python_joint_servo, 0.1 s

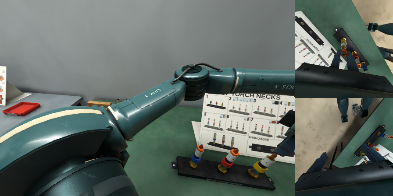R joints 114 48 -67 118 -53 115 -97, 300 -185 341, 0 0 -100, 0 100 0, 110. L joints 101 -2 -88 60 -82 97 -38, 509 -58 199, 1 1 -100, -98 18 0, 20. Torso joints 378. Base. Head 50 32. Camera 87 68 488, 55 65 -53, 77 -64 0
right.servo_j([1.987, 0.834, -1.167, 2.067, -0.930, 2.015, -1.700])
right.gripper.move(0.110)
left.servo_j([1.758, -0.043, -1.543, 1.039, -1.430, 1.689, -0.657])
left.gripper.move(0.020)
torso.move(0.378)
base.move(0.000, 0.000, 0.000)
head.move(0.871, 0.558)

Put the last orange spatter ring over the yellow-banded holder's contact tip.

right.servo_j([1.986, 0.836, -1.167, 2.067, -0.930, 2.014, -1.701])
left.servo_j([1.744, -0.034, -1.551, 1.055, -1.442, 1.670, -0.653])
left.gripper.move(0.009)
